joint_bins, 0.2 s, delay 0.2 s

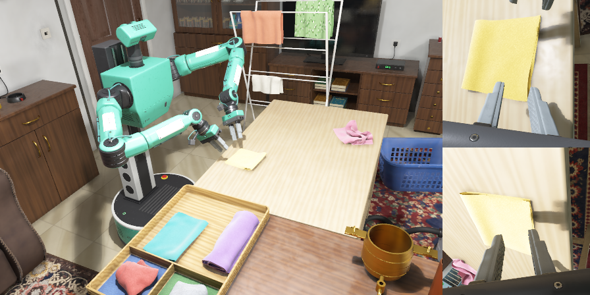R joints 79 48 -82 119 -123 67 -14, 608 -132 853, 53 28 -80, -84 10 -53, 30. L joints 108 27 -119 108 68 -34 -7, 622 -9 851, 43 -48 -77, -84 9 -53, 30. Torso joints 494. Base. Camera 1308 -1328 1668, -44 74 -51, 88 47 -7

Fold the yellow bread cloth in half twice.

133 122 128 120 139 136 124 79 127 133 129 134 115 125 135 78 128 128 128 128
